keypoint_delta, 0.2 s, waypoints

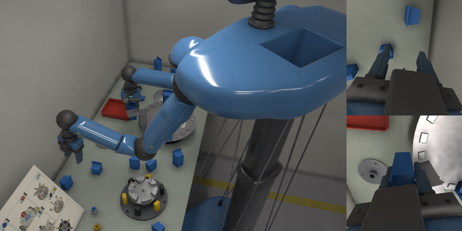R -191 1014 1138, 0 100 0, 100 0 3, 39. L -411 1000 816, -10 100 1, -87 -9 48, 56. Base. Camera 1159, 1 68 73, 100 -2 0

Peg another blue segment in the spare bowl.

R500499500510501500491501500 L455527471516506493521495502
